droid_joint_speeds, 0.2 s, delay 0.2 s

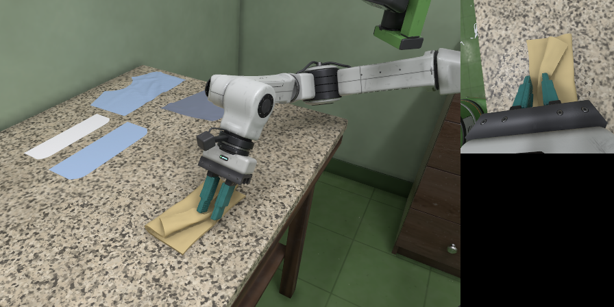R joints -47 69 -69 83 -111 74 -11, 274 627 782, -33 43 -84, 73 68 6, 22. Torso joints 208. Camera -249 731 1286, 79 -21 -57, -25 -97 2

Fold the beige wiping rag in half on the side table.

[-0.04, 0.01, -0.02, 0.09, -0.04, 0.01, 0.13, 0.77, 0.000]
